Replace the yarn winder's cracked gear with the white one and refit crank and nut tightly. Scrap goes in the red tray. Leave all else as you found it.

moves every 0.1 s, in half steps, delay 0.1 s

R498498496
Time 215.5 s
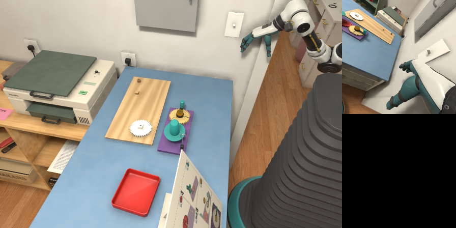C546 R598643494500600500406500533096t515488623i521606624m504606625r487607622l472604602e682646485

B501501504
B502504513
B504508525
B506512538
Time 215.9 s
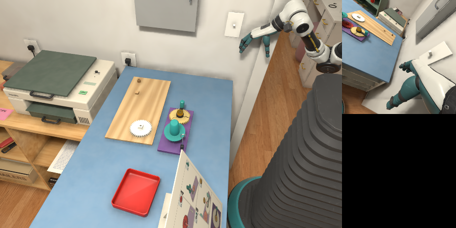C546 R596643493500600500405500531096t515488623i521606624m504606625r487607622l472604602e680646485

B508515550
R492498494 B509518559
B510521566
B511523573
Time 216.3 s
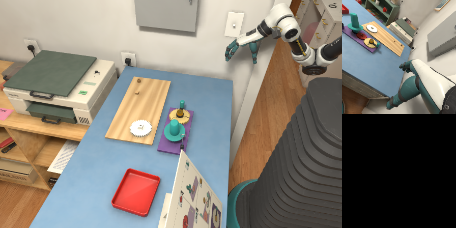C546 R575643474500600500401500515096t515488623i521606624m504606625r487607622l472604602e662647481

B511523576
B511524576
B511524575
B510522570
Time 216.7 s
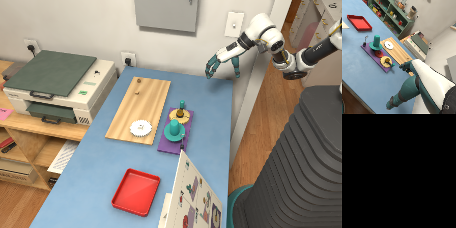C546 R552643444500600500400500492096t515488623i521606624m504606625r487607622l472604602e636646470

B509520564
B509517557
B507514546
B505510534
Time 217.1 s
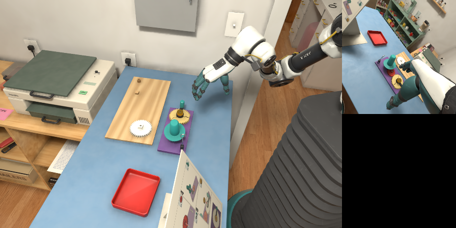C546 R539643415500600500403500474096t515488623i521606624m504606625r487607622l472604602e615646457

B503507522
hold
hold
hold
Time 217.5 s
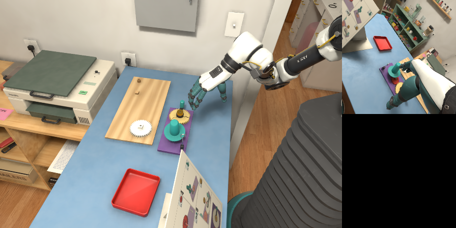C546 R537643407500600500405500469096t515488623i521606624m504606625r487607622l472604602e609646452

hold
hold
hold
hold
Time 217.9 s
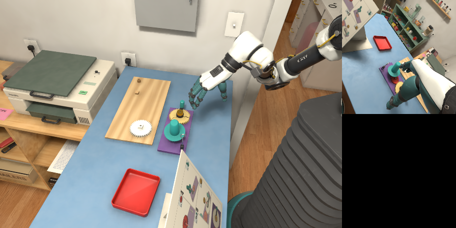C546 R537643408500600500405500469096t515488623i521606624m504606625r487607622l472604602e609646451

Rr500499500
Ri501500500m501500500r500480501l501492504
Ri502500500m502500500r501448487l503463506
Rr502437457l507439486
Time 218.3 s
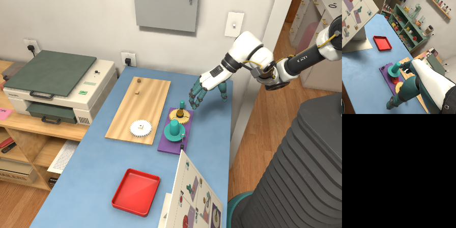C546 R537643407500600500405500469096t515488623i522605624m504606625r487595623l472600605e609646451

Ri502500500r502457447l506445457
Rr502485460l504473453
Rr501498486l501496471
Rr500500498l500501493
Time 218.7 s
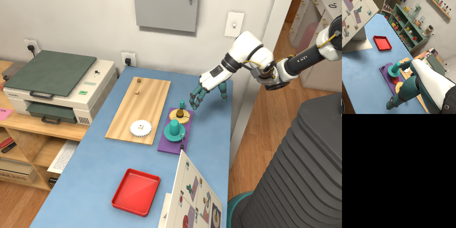C546 R537643407500600500405500469096t515488623i524605624m506606625r490540570l478538565e609646451

Rr500500497l501500497
R500498497500502500500
R496500499499508502500r500500498
R489504505496514502500r500500499
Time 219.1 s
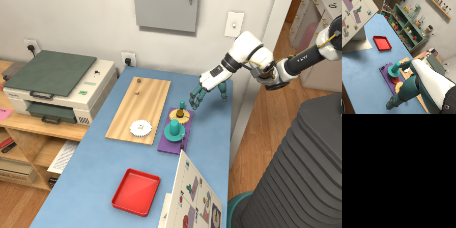C546 R537643408500600500405500470096t515488623i524605624m506606625r490540567l479539560e609646451

R484508508494522505500
R480510515493530507500
R477512518490536510500
R473514525489542512500
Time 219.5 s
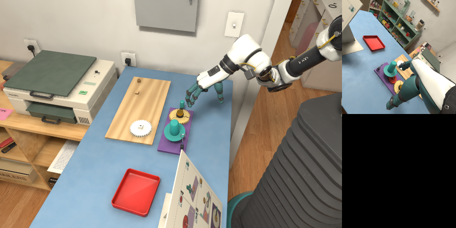C546 R533645410496600495401495487096t515488623i524605624m506606625r490540566l479539559e611647450

R472516532490546515500
R473518537490548517500
R474520543491550523500
R479520547493550524500
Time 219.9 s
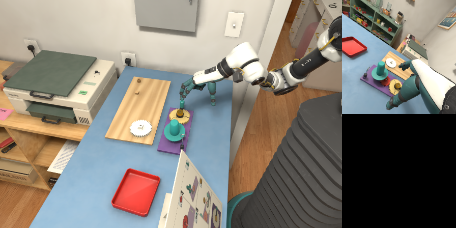C546 R528648416485598491402487515096t515488623i524605624m506606625r490540566l479539559e617650448

R485518548493550527500
R491514547496546529500
R496514544500542532500
R502512538501536533500
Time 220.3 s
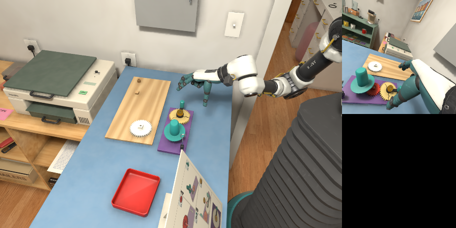C546 R523652428462592495419469550096t515488623i524605624m506606625r490540566l479539559e626652446

R506510529504530532500
R512510521505524531500
R515510510506518529500
R516510502507512527500
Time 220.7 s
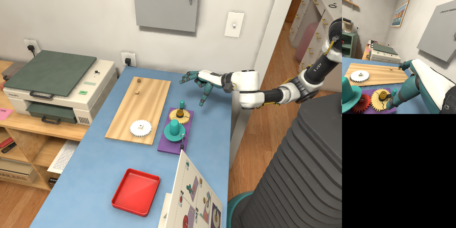C546 R524654434443582506439453564096t515488623i524605624m506606625r490540566l479539559e636653442

R516510494507506525500
R516512487508502520500
R517514483507498517500
R517514480507496515500
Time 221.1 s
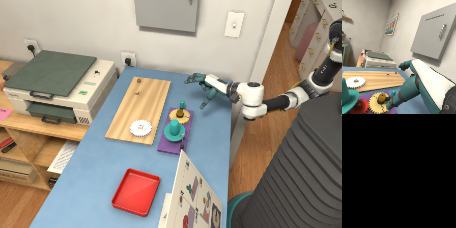C546 R527656433431571513450440563096t515488623i524605624m506606625r490540566l479539559e645654438

R515514479505494511500
R512512479504494508500
R509510484
R506508487500496503500
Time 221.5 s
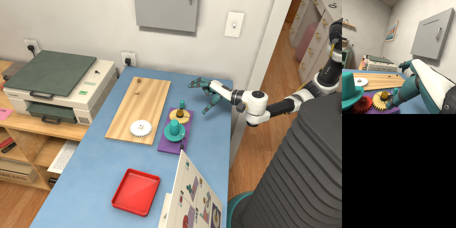C546 R530659430426565513453435559096t515488623i524605624m506606625r490540566l479539559e651653437

hold
R501500496502498501500
hold
hold
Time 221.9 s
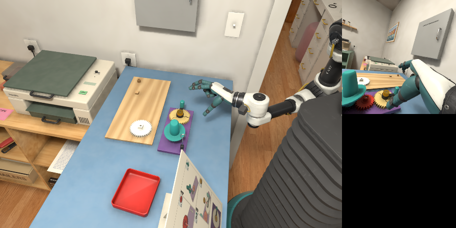C546 R531660429425565512453434558096t515488623i524605624m506606625r490540566l479539559e653653436

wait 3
R496496495
hold
R499496494
hold
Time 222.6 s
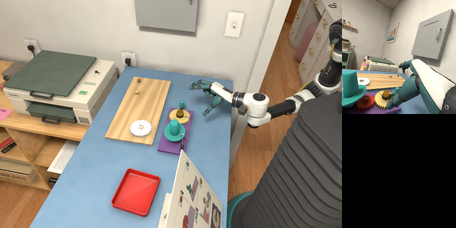C546 R530660428425565512453434558096t515488623i524605624m506606625r490540566l479539559e653653436

R500498497
hold
R496498499500502497500t500508501i500489501m500492500
R489502502495504489500t500512501i500485501m500488500
R480506503489508477500t500513501i500487500m500488500
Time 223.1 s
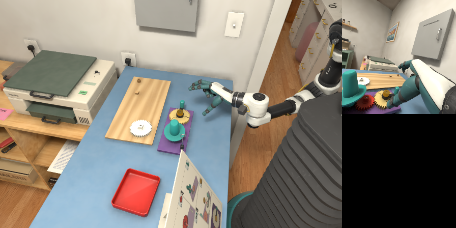C546 R530660429426566512452435559093t515492624i524599626m506602625r490540566l479539559e652653435

R468510507484512464500t500512500i500489500m500488500
R460514508482516456500t500513500i500488500m500488500
R455518508483518448500t500513500i500487500m500488500
R457518509484518447500t500512500i500489500m500488500
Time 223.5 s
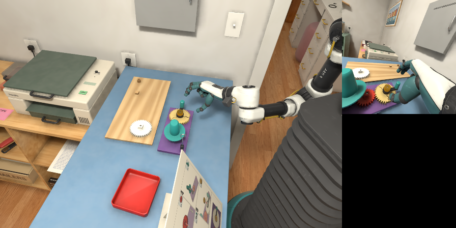C546 R526663430442581510445452568066t515506624i524585625m506588625r490540566l479539559e642657429

R454518509484520447500t500509500i500495500m500490500
R456518510488520447500t500503500i500497500m500495500
R459516510490520449500t500502500m500497500
R464516509492518455500t500503499i500496499m500497499
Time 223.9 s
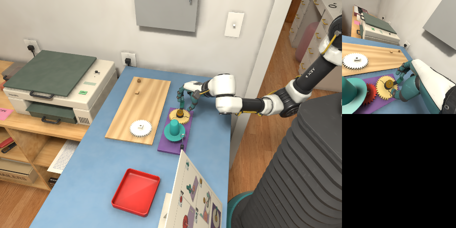C546 R517669433480598505443484580042t515518624i524575625m506575625r490540566l479539559e617657425

R479520505495512472500t499500500i500499500m500499500
R492522501498506486500t500506499i500497499m500497499r500501499
R500514500t500500501i500502500m500501500r500501500
hold
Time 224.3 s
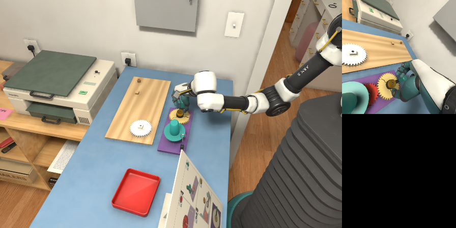C546 R513674434498600502447497585036t515521624i524572625m506573625r490540566l479539559e603654423

Ri500502501
Rt500499500
hold
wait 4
R506496499
